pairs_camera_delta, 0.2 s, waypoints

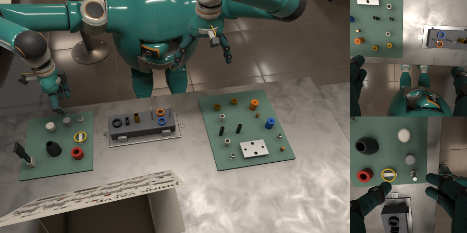R -359 -44 868, 0 57 82, -15 -81 56, 52, tips 0 -35 146, 12 34 147, -12 34 147. L 76 -162 761, -1 57 82, -99 12 -9, 126, tips 0 75 145, 12 -74 147, -12 -74 147. Base. Camera 821, 1 -57 -82

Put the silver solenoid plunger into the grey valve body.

R: position x=+6 y=+3 z=+11 rotation rx=+0.0 ry=+0.0 rz=+0.0 grip=-20 thumb thumb_x=+0 thumb_y=+12 thumb_z=+0 index index_x=+0 index_y=-12 index_z=+0 middle middle_x=+0 middle_y=-12 middle_z=+0 | base forward=+0 left=+0 turn_left=+0.0
